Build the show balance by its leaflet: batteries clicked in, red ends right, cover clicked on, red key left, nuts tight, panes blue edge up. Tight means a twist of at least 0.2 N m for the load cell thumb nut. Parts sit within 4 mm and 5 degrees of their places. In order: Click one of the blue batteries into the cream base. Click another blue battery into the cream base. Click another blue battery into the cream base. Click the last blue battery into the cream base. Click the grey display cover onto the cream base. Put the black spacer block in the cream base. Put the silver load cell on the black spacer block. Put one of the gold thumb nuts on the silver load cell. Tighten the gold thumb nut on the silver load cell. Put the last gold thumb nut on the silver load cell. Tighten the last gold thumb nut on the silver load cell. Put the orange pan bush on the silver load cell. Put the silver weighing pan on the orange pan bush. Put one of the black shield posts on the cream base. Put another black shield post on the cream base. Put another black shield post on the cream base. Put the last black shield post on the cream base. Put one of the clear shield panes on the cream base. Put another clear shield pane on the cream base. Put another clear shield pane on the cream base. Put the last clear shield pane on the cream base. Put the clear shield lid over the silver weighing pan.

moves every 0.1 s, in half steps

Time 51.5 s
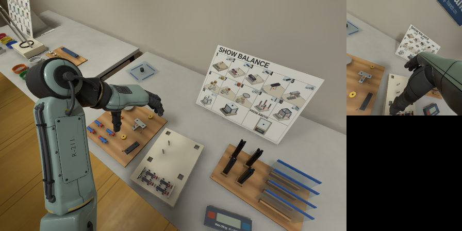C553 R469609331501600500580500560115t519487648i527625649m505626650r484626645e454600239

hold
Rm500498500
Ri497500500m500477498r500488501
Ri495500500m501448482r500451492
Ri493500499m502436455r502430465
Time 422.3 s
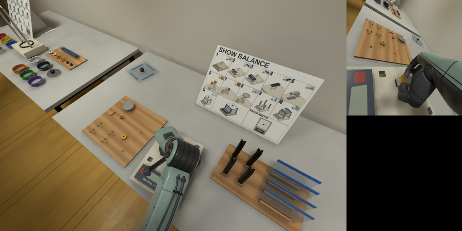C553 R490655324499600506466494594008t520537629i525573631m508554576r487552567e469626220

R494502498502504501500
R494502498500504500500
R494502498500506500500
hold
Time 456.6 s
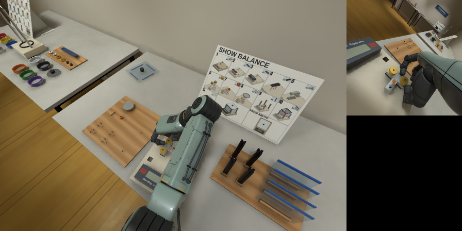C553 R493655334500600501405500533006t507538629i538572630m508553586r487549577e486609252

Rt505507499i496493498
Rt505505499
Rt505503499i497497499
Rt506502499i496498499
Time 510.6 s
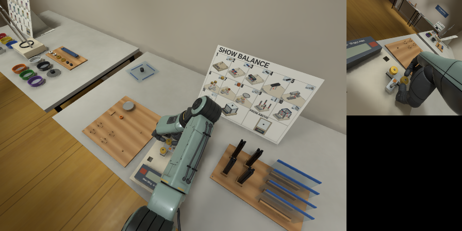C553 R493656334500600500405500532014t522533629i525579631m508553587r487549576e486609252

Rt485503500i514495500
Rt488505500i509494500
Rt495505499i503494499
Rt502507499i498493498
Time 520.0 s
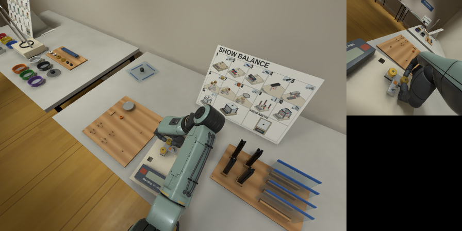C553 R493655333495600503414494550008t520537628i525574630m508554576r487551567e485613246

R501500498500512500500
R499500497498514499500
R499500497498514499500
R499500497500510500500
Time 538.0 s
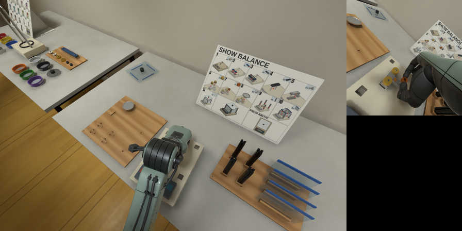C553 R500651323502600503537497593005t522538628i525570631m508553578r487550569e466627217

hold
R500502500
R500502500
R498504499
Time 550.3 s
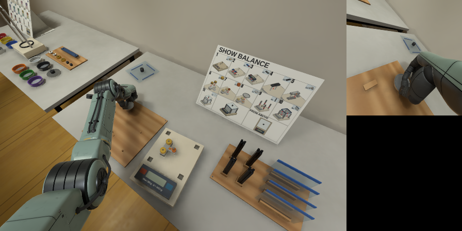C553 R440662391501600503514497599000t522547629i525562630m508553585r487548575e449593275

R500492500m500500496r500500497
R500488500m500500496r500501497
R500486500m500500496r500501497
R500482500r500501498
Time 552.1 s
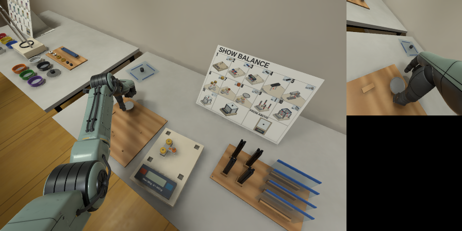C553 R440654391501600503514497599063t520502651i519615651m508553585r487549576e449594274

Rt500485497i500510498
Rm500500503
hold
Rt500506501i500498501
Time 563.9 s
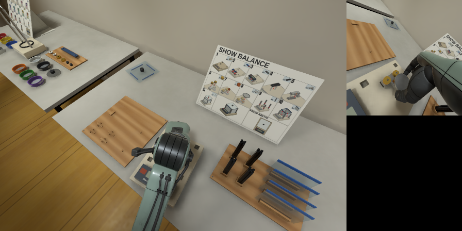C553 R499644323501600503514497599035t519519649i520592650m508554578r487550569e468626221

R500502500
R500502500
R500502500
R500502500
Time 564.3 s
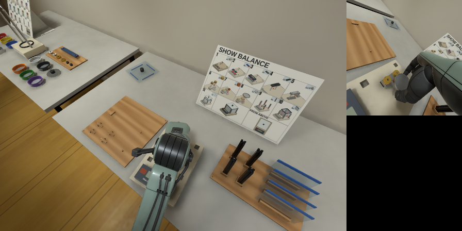C553 R499645323501600503514497599035t519519649i520592650m508554578r487550569e468626220

R500502500
R500504500
hold
R500502500
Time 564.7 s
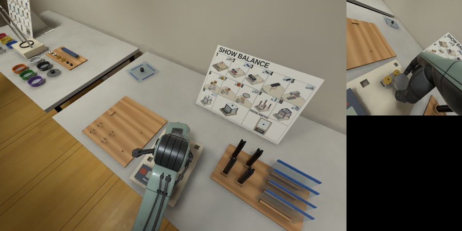C553 R499646323501600503514497599035t519519649i520592650m508554578r487550569e468626220

R500502500
R500502500
R500502500
hold
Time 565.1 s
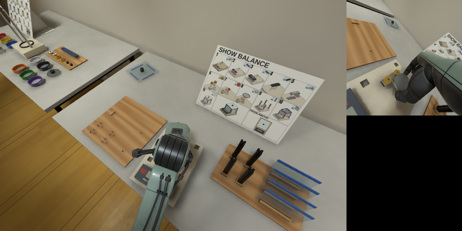C553 R499646323501600503514497599035t519519649i520592650m508554578r487550569e468626220

R500504500
hold
R500498500
hold
R500500500
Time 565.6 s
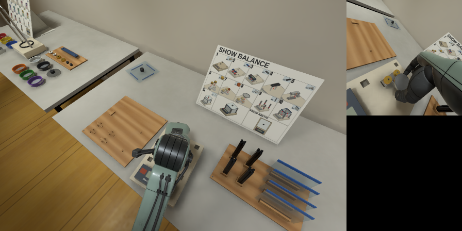C553 R499646323501600503514497599035t519519649i520592650m508554578r487550569e468626220

hold
hold
hold
Rt500504500i500497500
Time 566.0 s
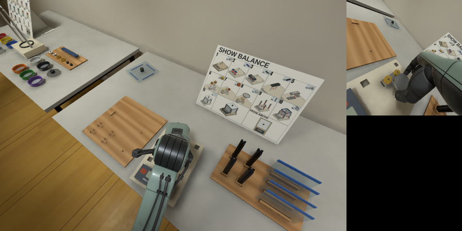C553 R499646323501600503514497599035t519519649i520592650m508554578r487550569e468626220

Rt500501500i500499500
Rt500499500i500501500
hold
Rt500499500i500501500
Rt500499500i500501500
Rt500495500i500505500
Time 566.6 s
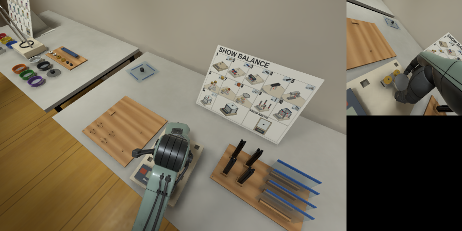C553 R499646323501600503514497599038t519517649i519594650m508554578r487550569e468626220

Rt500492500i500508500m500499505r500499505
Rt500494500i500506500m500500507r500499507
Ri500503500m500500507r500499507
Rm500500506r500499505
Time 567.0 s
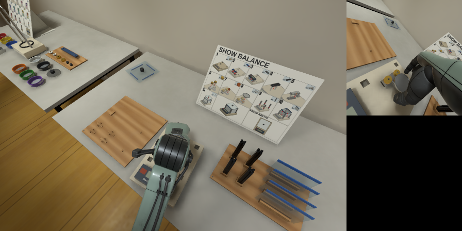C553 R499646323501600503514497599047t519511649i519601650m508553585r487549576e468626220

Rm500499505r500499504
hold
hold
R500498500
R500486500e500486500
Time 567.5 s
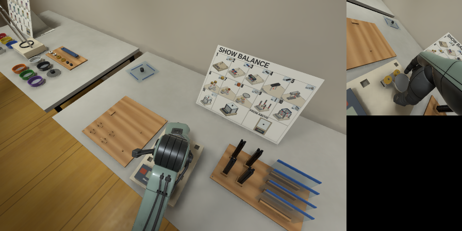C553 R499646323501600503514497599047t519510649i519601650m508552589r487548580e468626220

R500470500e500468500
R500456500e500458500
R500448500e502456504
R500450500e502458504
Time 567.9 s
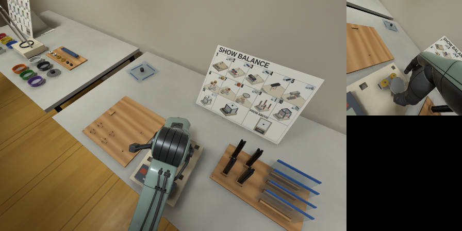C553 R499637323501600503514497599047t519510649i519601650m508552589r487548580e468618220

R500458500e501460503
R500464500e500462500
R500462500e500462500
R499462497e500462500
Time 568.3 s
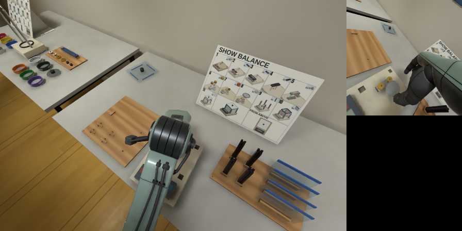C553 R499628323501600503514497599047t519510649i519601650m508552589r487548580e468609221

R500466500e499462497
R500476500e497462493
hold
hold
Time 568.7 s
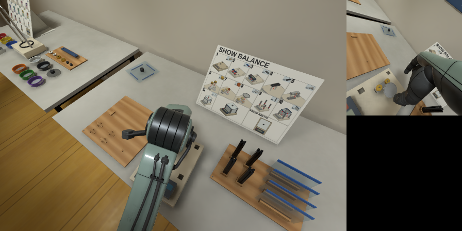C553 R499622323501600503514497599047t519510649i519601650m508552589r487548580e468602220

hold
hold
hold
R510498499500504500500t500501500i500497500
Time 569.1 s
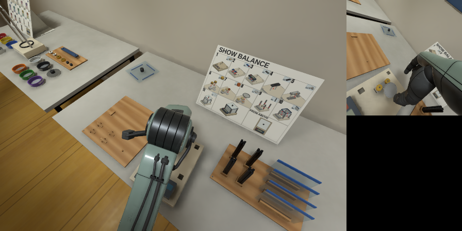C553 R499622323501600503514497599047t519510649i519601650m508552589r487548580e468603220

R524500499500506500500t500505500i500494500
R536502499500508500500t500508500i500491500
R548502500500510500500t500511500i500490500
R560500498498514499500t500511500i500489500
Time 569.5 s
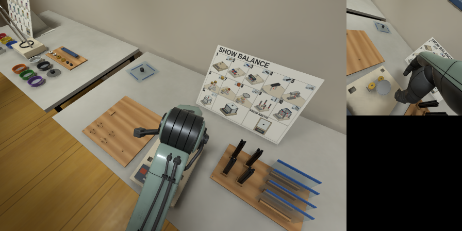C553 R508623323501600502521498598033t519520649i519591650m508552589r487548580e470602221

R571500496498516499500t500510499i500490500
R573502497500516500500t500509500i500495500
R573502497500516500500t500503500i500496500
R573500497498518499500t500502500
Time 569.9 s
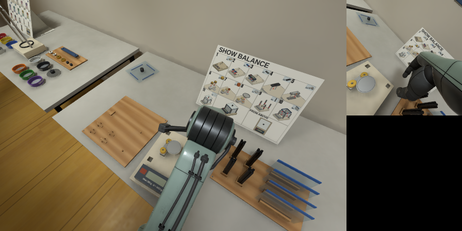C553 R522623322500600502531498595020t519529649i520584650m508552589r487548580e475600224

R573500497498518499500i500497500
R575500498500518500500t501506499i501493499m500500497r500501497
R573502497500516500500t500501500i500499500m500500501r500501500
R572502499498516499500i500501500m500500501r500500501
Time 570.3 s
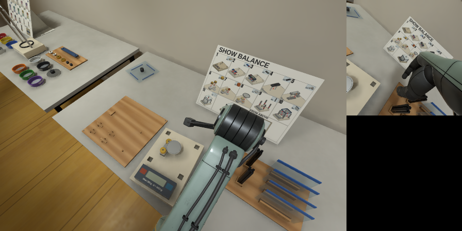C553 R539623322500600501544499590014t520532648i520579650m508552588r487549578e482598228

R574502500499518497500
R574500500499518497500
R570502498500516500500
R559506497500514500500
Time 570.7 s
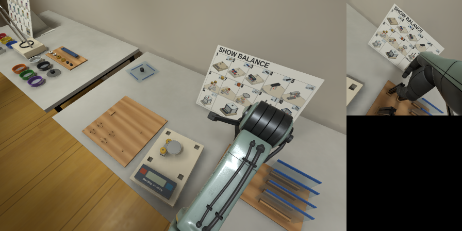C553 R557624322500600500556500583017t519530649i520582650m508552589r487548580e489594233

R542510498499510497500
R523514498499506497500
R508518498
R500512500
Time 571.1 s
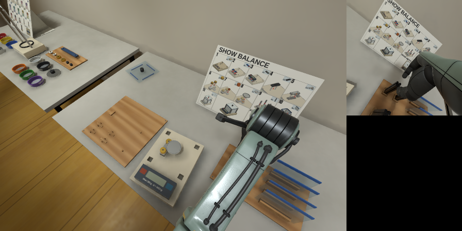C553 R561628321500600499559500580017t519530649i520582650m508552589r487548580e491593233

R500504500
hold
hold
R500504500
R500508500
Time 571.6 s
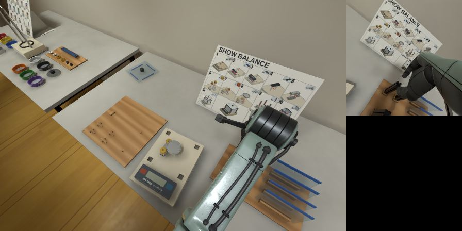C553 R561628321501600500559500580017t519530649i520582650m508552589r487548580e491593233

R498512499
R498514499
R500518500502498501500
R500520500
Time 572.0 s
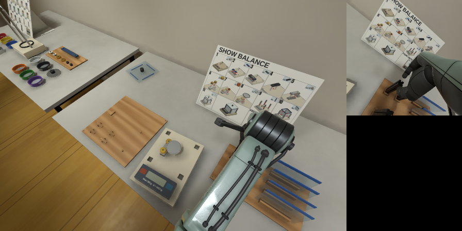C553 R561632321500600500559500581017t519530649i520582650m508552589r487548580e490594232

R500524500
R500524500
R498520499
R498516499
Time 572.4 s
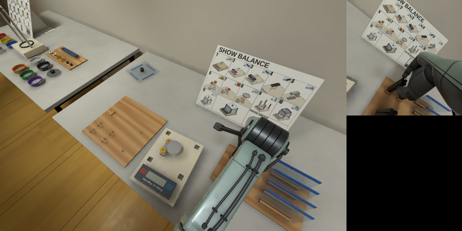C553 R561637321500600500559500581017t519530649i520582650m508552589r487548580e490594232

R500512500
R500508500
hold
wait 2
Rt500503500i500497500
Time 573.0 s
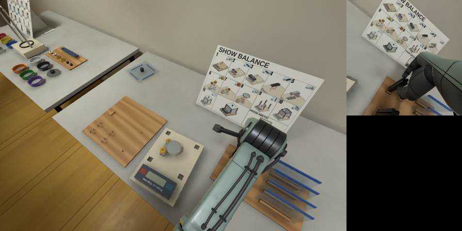C553 R561638321500600500559500581017t519530649i520582650m508552589r487548580e490595231

Rt500505500i500496500
Ri500496500
Rt500504500i500495500
Rt500504500i501496500
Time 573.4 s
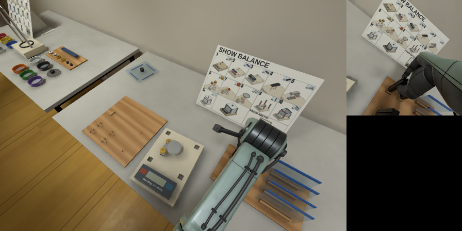C553 R561638321500600500559500581009t520536649i521576650m508552589r487548580e490595231

Rt500504500i501495500
Rt500504500i501495500
Rt500504500i500496500
Rt500501499i500499499
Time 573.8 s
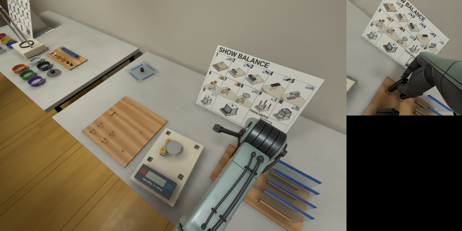C553 R561638321500600500559500581005t520539649i521573651m508552589r487548580e490595231

Rt500505498i500495498m500500498r500500498
Rt500509497i501492497m500500496r500500496
Rt501510497i502491497
Rt501509498m500500496r500500496
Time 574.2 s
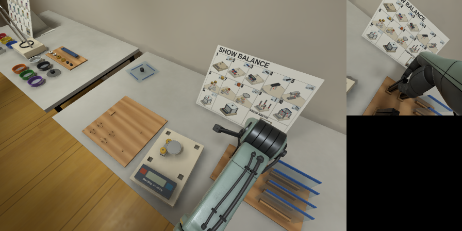C553 R561638321500600500559500581000t520542647i522570649m508552586r487548576e490595231

Ri501494498m500500496r500500497
Rm500500496r500500497
Rm500500496r500501497
Rm500500496r500501497
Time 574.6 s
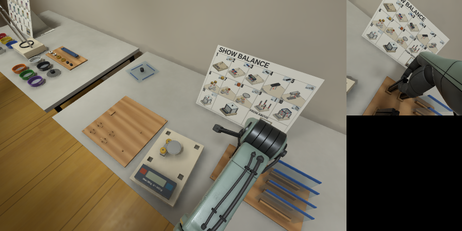C553 R561638321500600500559500581000t519542648i522570649m508553581r487549572e490595231

hold
Rt501507498m500500497r500501497
R500498500
R500494500m500501498
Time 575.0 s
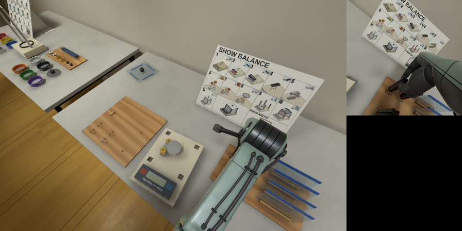C553 R561638321500600500559500581000t520542648i522570649m508553577r487550569e490595231

R500488500m500501498r499501498
R500484500
R500482500
R500478500
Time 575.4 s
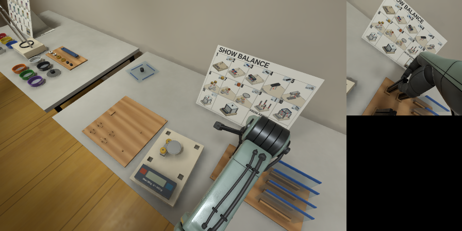C553 R561635321500600500559500581000t520542648i522570649m508554576r486551567e490594232

R500476500
R501476498
R501478498
R500478500
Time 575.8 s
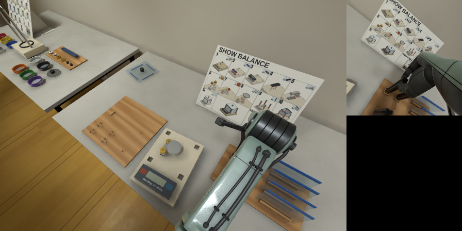C553 R561630321500600500559500581000t519542648i522570649m508554576r486551567e491594232

R499480502
R501482503
R500488500
hold
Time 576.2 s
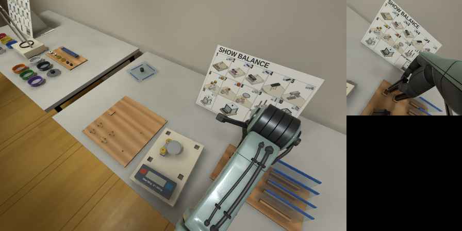C553 R561626321500600500559500581000t519542648i522570649m508554576r486551567e491593233

hold
hold
R493498503
R482498505
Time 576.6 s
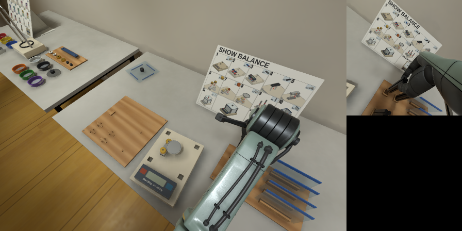C553 R560626321500600500559500581000t519542648i522570649m508554576r486551567e491593233

R470498509
R462498511
R450498515
R442498517
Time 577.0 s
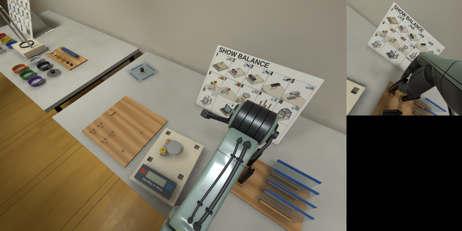C553 R550626324500600500559500581000t519542648i522570649m508554576r486551567e487595233

R439498518
R440496519
R440498519
R440498519
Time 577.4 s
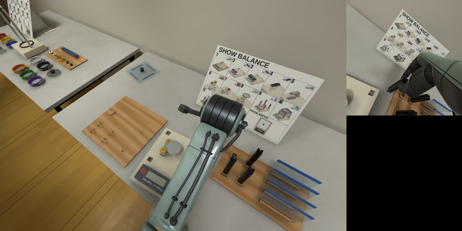C553 R537626329500600500559500581000t519542648i522570649m508554576r486551567e481597232

R440498519
R442498520500498500500
R441498522
R442498524500496500500
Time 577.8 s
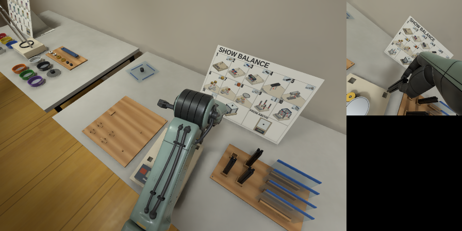C553 R524625333501600500558499582000t519542648i522570649m508554576r486551567e476598233

R442500524
R442500524499496502500
R441500526501494503500
R443500525
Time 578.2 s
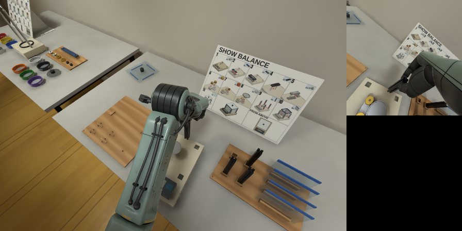C553 R511626339500600500555500584000t519542648i522570649m508554576r486551567e472598235

R443500525500496500500
R442498527500496500500
R443500525500496500500
R447502523
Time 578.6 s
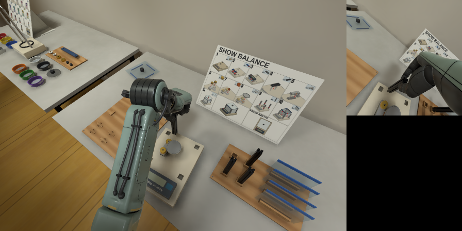C553 R498626345501600500553500585000t519542648i522570649m508554576r486551567e468597237

R458506518502496501500
R471510512
R485516505
R494516501
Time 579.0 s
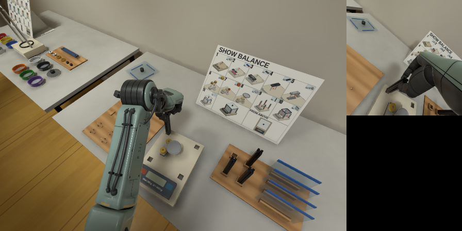C553 R493628347500600501552499586000t519542648i522570649m508554576r486551567e466597238

R498510499
hold
R500500500
hold
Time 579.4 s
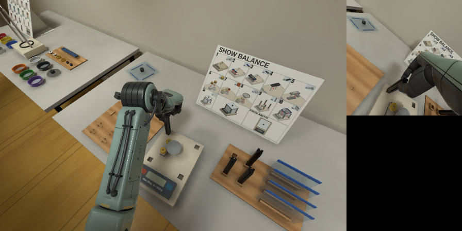C553 R492629347500600501552499586000t520542648i522570649m508554576r486551567e466597237

hold
R501500498500504500500
R501500498500506500500
R499500502498506499500
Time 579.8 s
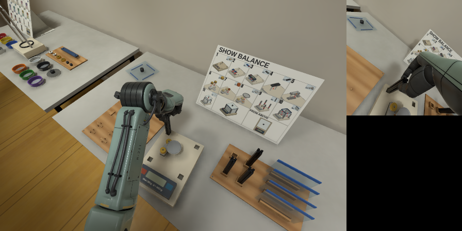C553 R493630347500600501554499584000t519542648i522570649m508554576r486551567e466597237

R499498502498506499500
R500500500500504500500
hold
R501502498
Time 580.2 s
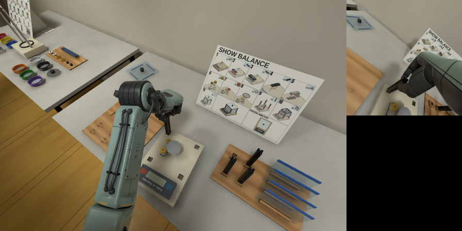C553 R492630347500600500556499583000t519542648i522570649m508554576r486551567e465597238

hold
hold
R500502500
hold
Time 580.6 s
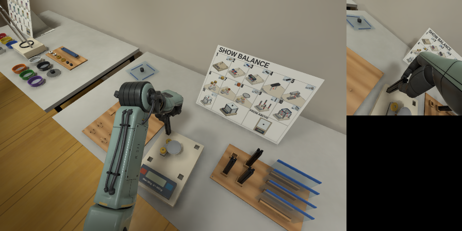C553 R492630347500600500556500583000t520542648i522570649m508554576r486551567e465597238

R501502498
R500502500
R500504500
hold
R500500500
Rt502507498r500501500
hold
